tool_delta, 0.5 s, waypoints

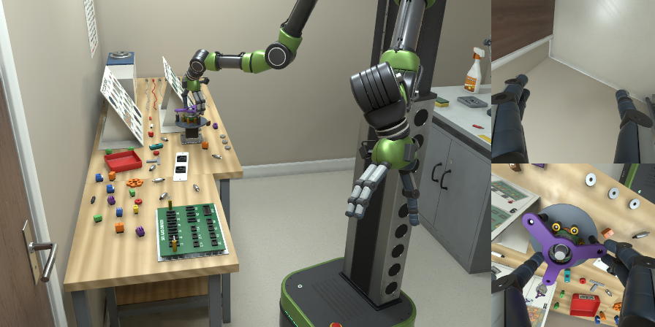R -226 700 2002, 0 100 0, 65 0 -76, 87, tips 0 -53 145, 12 53 146, -12 50 146. L 264 470 763, -15 88 -46, 87 33 35, 126, tips 0 75 145, 12 -74 147, -12 -74 147. Base. Camera 1654, 0 43 90, 100 -1 0

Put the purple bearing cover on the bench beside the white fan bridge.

R499503475500500500485t500512500i500489500m500492500 L500500500500500500500 B500500500
